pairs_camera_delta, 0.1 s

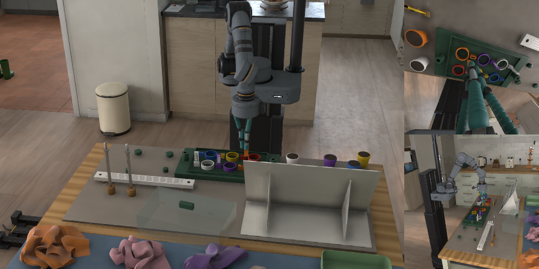R 163 42 1985, 3 88 48, -65 38 -66, 6. Base. Camera 1141, -2 -88 -48

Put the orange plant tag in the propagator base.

position x=-15 y=+19 z=+18 rotation rx=+0.2 ry=-0.1 rz=+0.3 grip=+1
